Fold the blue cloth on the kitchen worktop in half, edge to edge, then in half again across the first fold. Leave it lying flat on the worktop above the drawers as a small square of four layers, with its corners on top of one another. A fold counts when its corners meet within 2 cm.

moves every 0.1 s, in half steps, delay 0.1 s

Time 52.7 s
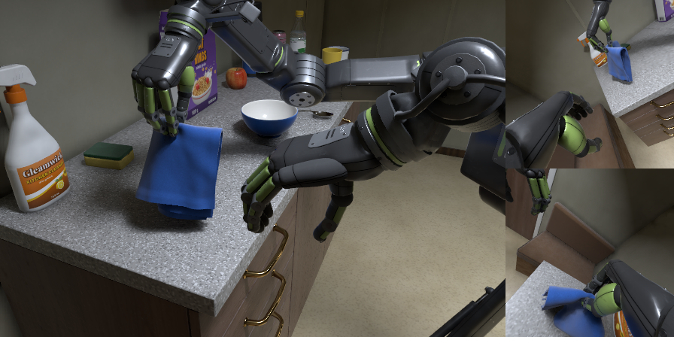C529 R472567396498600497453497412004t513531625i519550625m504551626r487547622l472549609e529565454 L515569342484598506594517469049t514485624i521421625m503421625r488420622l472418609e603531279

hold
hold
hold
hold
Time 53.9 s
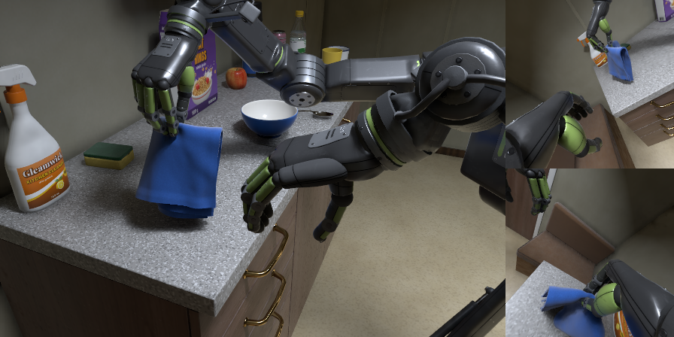C529 R472567396498600497455497411004t513531625i519550625m504551626r487547622l472549609e529565454 L515569342484598506594517469049t514485624i521421625m503421625r487420622l472418609e603531279

R506528507500468500500
R506526511500468500500
R509524513500468500500
R511524516500470500500
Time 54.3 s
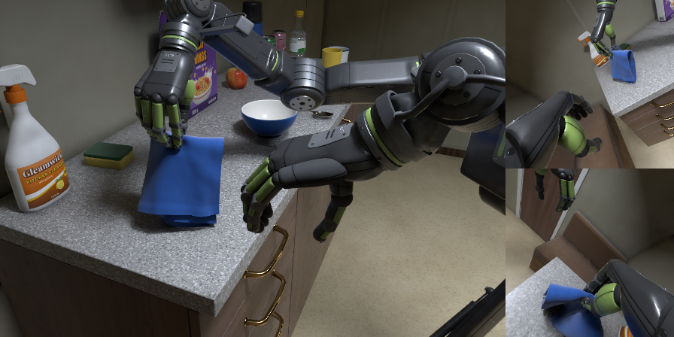C529 R473574398499600496477496403004t514531625i519550625m504551626r487547622l472549609e530567454 L515569342484598506594517469049t514485624i521421625m503421625r487420622l472418609e603531279

R519524521500476500500
R526524529500484500500
R535522534
R542518536
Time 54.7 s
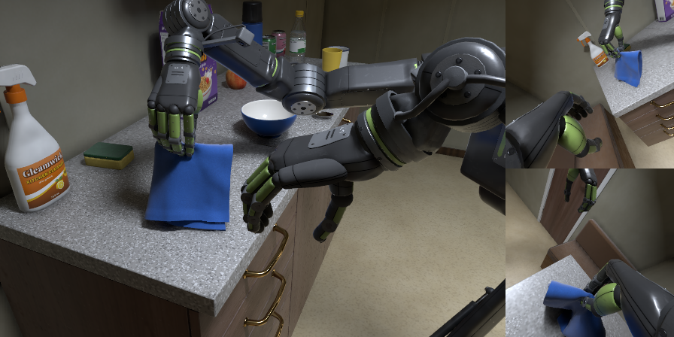C529 R477580403499600496493496400004t514531625i519550625m504550626r487547622l472549609e531570457 L515569342484598506594517469049t514485624i521421625m503421625r487420622l472418609e603531279

R542518538502504498500
R541516541502508498500
R541516543500510500500
R539516543500512500500
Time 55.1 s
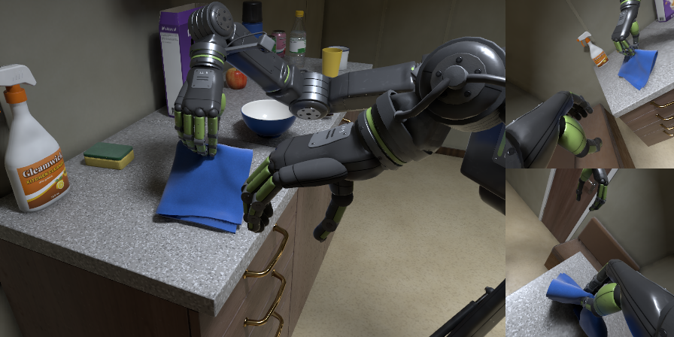C529 R486584412500600497489497401004t514531625i519550625m504550626r487547622l472549609e536578469 L515569342484598506594517469049t514485624i521421625m503421625r487420622l472418609e603531279

R537514543500514498500
R535512542500512498500
R523506524
R509502506500502500500
